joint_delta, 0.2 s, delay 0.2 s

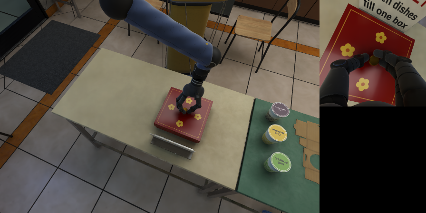R joints 89 16 -122 104 -70 -32 -89, 744 -72 897, 39 -20 -90, -7 -98 18, 19, tips 0 -21 176, 15 11 174, -15 29 179. Torso joints 877. Base. Camera 1228 -214 1817, -48 -1 -88, -1 100 0

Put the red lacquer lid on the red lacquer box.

R539496512545463528546559t500469501i500537504m500525499 T503 B500500500
